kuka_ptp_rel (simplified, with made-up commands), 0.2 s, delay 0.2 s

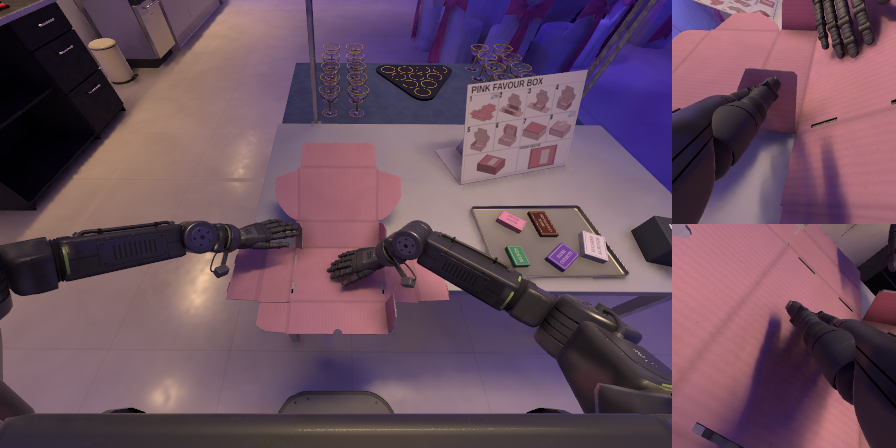R joints 34 36 -61 95 68 -58 -43, 428 -70 775, 1 -5 -100, 9 100 -5, 25, tips 47 87 63, 22 119 83, 3 130 84, -15 121 83, -33 103 72. L joints 67 56 -105 96 108 -13 -43, 488 175 812, 10 -16 -98, -52 83 -19, 25, tips 46 -87 62, 23 -122 80, 2 -129 86, -15 -122 82, -34 -103 71. Torso joints 752. Base. Head 0 53. Camera 125 2 1414, 60 0 -80, 0 -100 0

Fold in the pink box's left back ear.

R: PTP_REL {A1 -0.06, A2 -0.02, A3 -0.02, A4 -0.06, A5 -0.04, A6 0.09, A7 -0.06}
R: GRIP(10.3)
R: SET_index({index_x 0.1, index_y -1.2, index_z 0.7})
R: SET_middle({middle_x -0.7, middle_y 0.0, middle_z 1.0})
R: SET_ring({ring_x -0.1, ring_y 0.6, ring_z -1.3})
L: PTP_REL {A1 0.26, A2 -3.38, A3 -1.10, A4 -2.00, A5 -8.45, A6 -0.83, A7 10.00}
L: GRIP(24.9)
L: SET_index({index_x -0.6, index_y 1.8, index_z 2.0})
